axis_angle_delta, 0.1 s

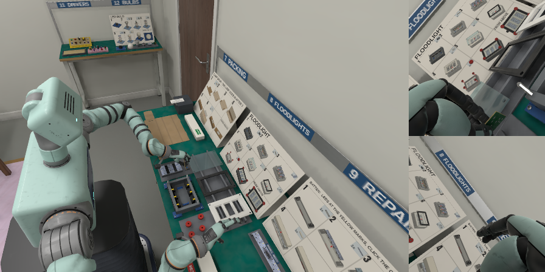R 506 -294 172, 76 0 -64, 63 17 75, 81, tips 13 -10 103, 18 89 104, 3 90 105. L 489 144 53, 34 -1 -94, -92 20 -34, 2, tips 13 -31 105, 18 -44 106, 3 -47 105. Base. Camera 268 -573 920, 30 68 -67, 93 -38 4

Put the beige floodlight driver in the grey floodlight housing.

right position: 0.0 0.0 0.0; thumb: 0.0 0.0 0.0; index: 0.0 0.0 0.0; middle: 0.0 0.0 0.0
left position: 0.7 0.8 0.1; rotation: -0.11 -0.72 0.69 8.4; gripper: 0.0; thumb: 0.1 -0.9 -0.2; index: 0.0 0.4 -0.1; middle: 0.0 0.3 -0.1
base: 0.0 0.0 0.0
